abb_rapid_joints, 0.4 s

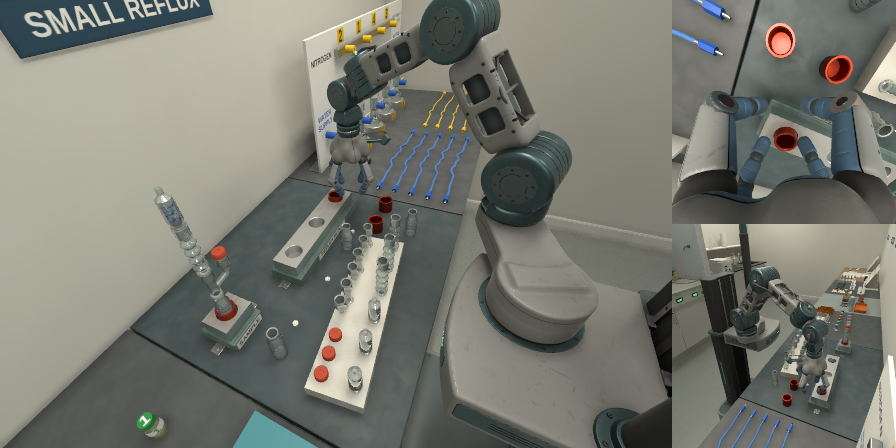R joints 69 -52 30 97 1 53 -88, 517 -276 107, 0 -1 -100, 33 95 -1, 64, tips 0 -42 157, 41 0 157, 0 42 157, -42 0 158. Torso joints 592. Base. Camera 193 390 604, 38 -65 -66, -89 -45 -7
MoveAbsJ [69.0,-52.4,30.5,96.5,0.6,52.8,-88.1], vmax, fine, tool0;
g_MoveTo 64.2;
Set_thumb [0.0,-41.7,157.4];
Set_index [41.3,0.0,157.4];
Set_middle [0.0,41.5,157.3];
Set_ring [-41.5,0.0,157.5];
Set_torso [592.4];
Set_base [0.0,0.0,0.0];

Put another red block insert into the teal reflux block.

MoveAbsJ [78.9,-54.9,27.3,106.7,-0.2,46.0,-73.1], vmax, fine, tool0;
g_MoveTo 64.0;
Set_index [41.5,0.0,157.3];
Set_middle [0.0,41.9,157.2];
Set_ring [-42.6,0.0,157.5];
Set_torso [591.5];
Set_base [0.1,0.0,0.0];
